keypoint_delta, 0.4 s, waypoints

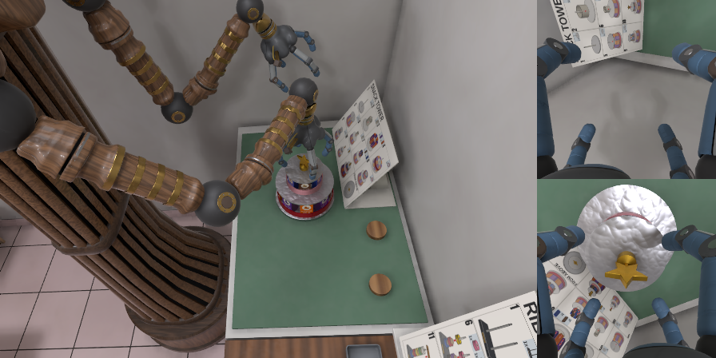R 37 954 809, 0 100 -1, -26 1 97, 132, tips 0 -81 179, 72 0 179, 0 71 179, -72 0 179. L 32 780 1075, 48 87 12, -60 43 -68, 153, tips 0 87 179, 86 0 179, 0 -86 179, -86 0 179. Base. Camera 1195, -7 79 60, 100 9 0

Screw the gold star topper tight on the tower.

R499501495566500587437499415t500516500i481500500m500481500r519500500 L502501501496502497502499503t500501500i500500500m500500500r500500500 B500500500
